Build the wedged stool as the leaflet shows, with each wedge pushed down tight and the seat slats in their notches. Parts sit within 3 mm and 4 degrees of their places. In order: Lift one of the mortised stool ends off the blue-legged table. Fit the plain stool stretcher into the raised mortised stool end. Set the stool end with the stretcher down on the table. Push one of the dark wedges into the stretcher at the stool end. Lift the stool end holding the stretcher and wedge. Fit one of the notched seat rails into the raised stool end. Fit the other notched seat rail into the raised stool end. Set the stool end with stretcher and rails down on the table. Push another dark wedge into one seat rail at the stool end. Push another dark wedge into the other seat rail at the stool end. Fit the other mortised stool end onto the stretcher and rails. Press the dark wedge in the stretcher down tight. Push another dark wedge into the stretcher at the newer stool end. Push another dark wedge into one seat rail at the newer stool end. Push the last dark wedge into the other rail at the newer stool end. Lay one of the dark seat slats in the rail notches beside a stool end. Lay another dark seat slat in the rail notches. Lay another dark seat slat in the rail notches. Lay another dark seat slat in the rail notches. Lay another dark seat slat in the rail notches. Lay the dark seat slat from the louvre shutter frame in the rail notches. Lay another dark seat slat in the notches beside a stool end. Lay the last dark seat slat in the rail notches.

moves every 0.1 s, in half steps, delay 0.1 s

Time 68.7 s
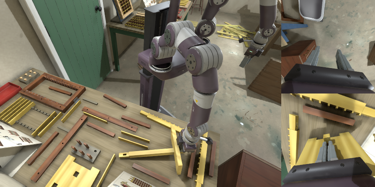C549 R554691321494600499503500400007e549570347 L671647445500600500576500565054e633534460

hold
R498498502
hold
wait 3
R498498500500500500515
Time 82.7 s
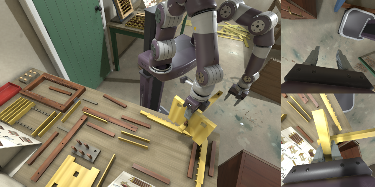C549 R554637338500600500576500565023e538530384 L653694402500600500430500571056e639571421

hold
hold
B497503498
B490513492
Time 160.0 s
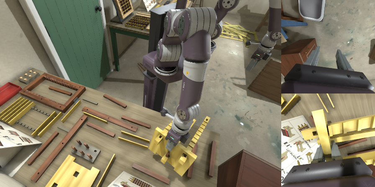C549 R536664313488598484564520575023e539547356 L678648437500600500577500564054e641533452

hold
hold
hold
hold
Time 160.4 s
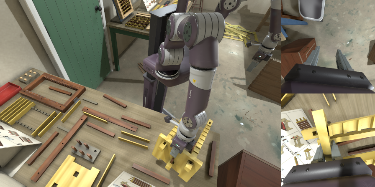C549 R539665308489598485562519576023e542547351 L678648435500600500575500566054e641533451

hold
hold
hold
hold
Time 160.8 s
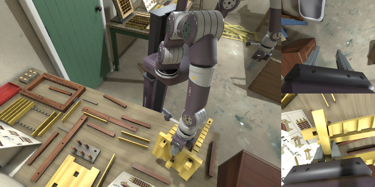C549 R539664309489598484562519576023e542547351 L678648436500600500575500566054e641533451

hold
hold
R500494504
hold
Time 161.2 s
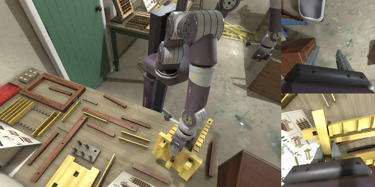C549 R539664309489598484562519576023e542547351 L678648436500600500575500566054e641533451

hold
hold
hold
R498506504
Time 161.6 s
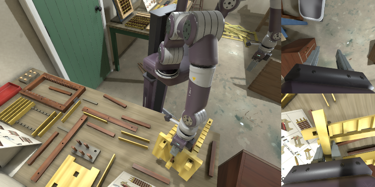C549 R539664309489598484562519576023e542547351 L678648436500600500575500566054e641533451

R498520504
R500540502502498498500
R502552502
R500554506504498498500
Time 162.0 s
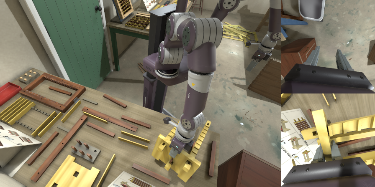C549 R539671308489598484561519577023e542551349 L678648436500600500575500566054e641533451

R500546506502498498500
R499536508502498498500
R501526508
R500516506
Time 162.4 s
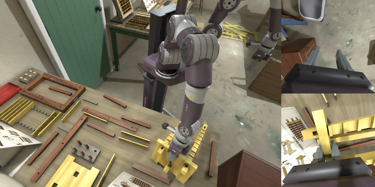C549 R539681308489598485560519578023e542560346 L678648436500600500575500566054e641533451

R500508504
hold
hold
hold
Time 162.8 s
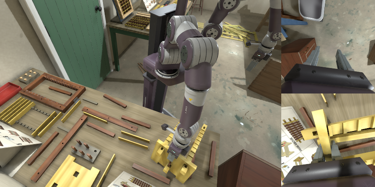C549 R539683308489598485560518578023e542562344 L678648436500600500575500566054e641533451

R498502502498500500522
hold
R498502502500500500500
hold
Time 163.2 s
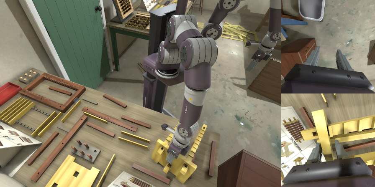C549 R539683308489598484560519577045e542563345 L678648436500600500575500566054e641533451

R500498502
hold
hold
hold
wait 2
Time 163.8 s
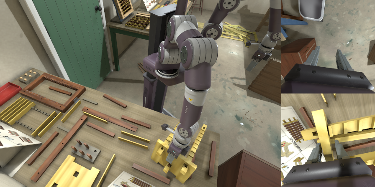C549 R539683308489598485560519578045e542563345 L678648436500600500575500566054e641533451

hold
hold
R500498502
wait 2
R500488502
R500474506
R503452510
R505436512
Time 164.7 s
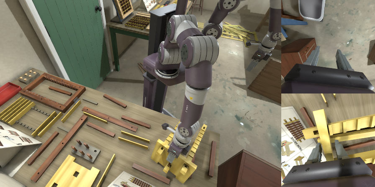C549 R539681309489598485560519578045e542561346 L678648436500600500575500566054e641533451

R503430508
R492438503502500502482
R469458486502498504500
R443476470504496506500
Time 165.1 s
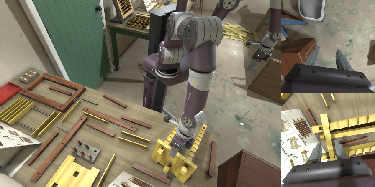C549 R539667310488598484560519578030e542549350 L678648436500600500575500566054e641533451

R412490457507496507500
R390498451507496509500
R374502456509494509500
R369502464511494509500
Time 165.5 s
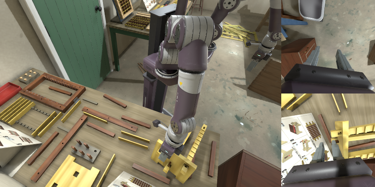C549 R523665302485598488557519580027e533550346 L678648436500600500575500566054e641533451

R366504475511494507500
R366506481508494505500
R365508491508494503500
R365506499510494501500
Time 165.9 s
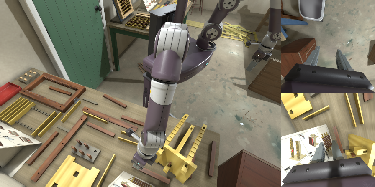C549 R496666296482598495552514584027e518556341 L678648436500600500575500566054e641533451

R368504511510492499500
R369504521508492497500
R370508532506492498500
R371514542506492496500
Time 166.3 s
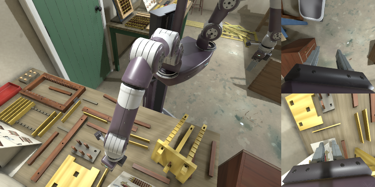C549 R469668297484599502548507588027e502563341 L678648436500600500575500566054e641533451

R376530552506490494500
R384548557504490494500
R406560556502492496500
R430564548500492498500
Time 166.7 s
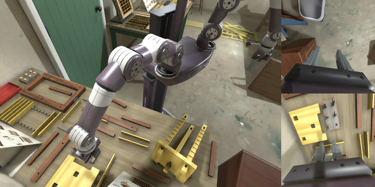C549 R443674307489599505542500591027e486575346 L678648436500600500575500566054e641533451

R459556533500494498500
R480542520
R493524509
R498510502
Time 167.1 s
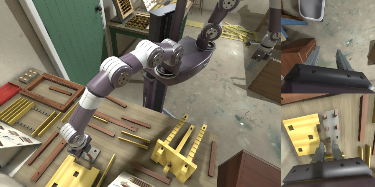C549 R433686314492600504538499592027e478586349 L678647436500600500575500566054e641533451

hold
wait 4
R502498502
hold
hold
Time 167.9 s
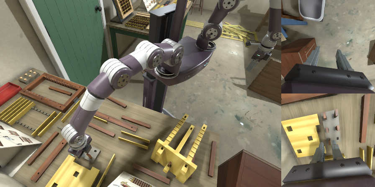C549 R433687314491599504538500592027e478587349 L678648436500600500575500566054e641533451

R502498502
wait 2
R500506504
R500514506500502502500
R501522508
R502526506
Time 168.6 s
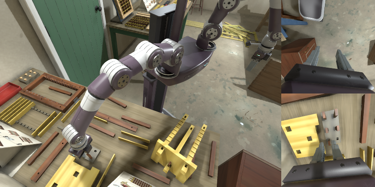C549 R433689315491599504539500592027e478588349 L678648436500600500575500566054e641533451

R502528504
R500528502
R500524502
R502520502
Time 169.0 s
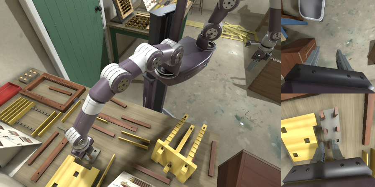C549 R433695315490599505539500592027e478593349 L678648436500600500575500566054e641533451

R500510500
R500504500
hold
hold
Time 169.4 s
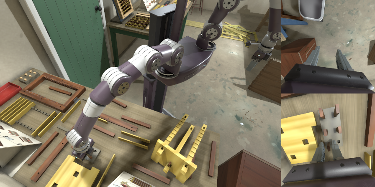C549 R433698315490599505539500592027e478596349 L678648436500600500575500566054e641533451

R502498502500500500474
hold
hold
R500498502
